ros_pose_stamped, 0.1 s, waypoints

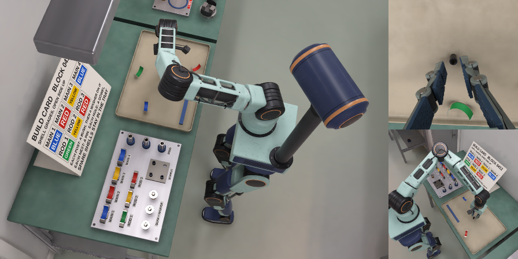R 445 -212 62, 0 0 -100, -33 94 0, 26. Base. Camera 256 789 1641, 0 -43 -90, -97 -21 10
pose: {position: {x: 0.4446, y: -0.2124, z: 0.0620}, orientation: {x: 0.167, y: -0.986, z: -0.001, w: 0.001}}
gripper: {position: 0.0261}
base: {forward: 0.0000, left: 0.0000, turn_left: 0.000}

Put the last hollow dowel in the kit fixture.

pose: {position: {x: 0.4446, y: -0.2124, z: 0.0610}, orientation: {x: 0.167, y: -0.986, z: -0.007, w: 0.004}}
gripper: {position: 0.0301}
base: {forward: 0.0000, left: 0.0005, turn_left: 0.000}
